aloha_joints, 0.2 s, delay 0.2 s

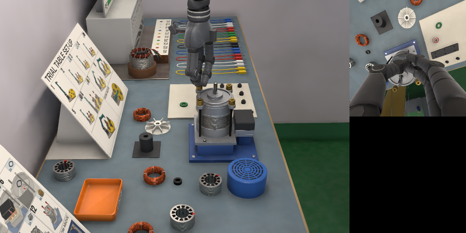R joints 129 34 -130 111 -64 24 -104, 722 -212 196, 0 0 -100, -8 -100 0, 0, tips 0 -6 174, 15 5 177, -15 4 177. Torso joints 663. Base. Camera 383 782 727, 33 -78 -53, -93 -37 -3
[2.253, 0.594, -2.263, 1.945, -1.121, 0.417, -1.809, 0.00, 0.000, -0.006, 0.174, 0.015, 0.005, 0.177, -0.015, 0.004, 0.177, 0.663, 0.000, 0.000, 0.000]

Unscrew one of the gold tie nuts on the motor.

[2.292, 0.567, -2.341, 1.954, -1.046, 0.432, -2.571, 0.00, 0.000, -0.003, 0.174, 0.015, 0.000, 0.176, -0.015, 0.000, 0.176, 0.663, 0.000, 0.000, 0.000]
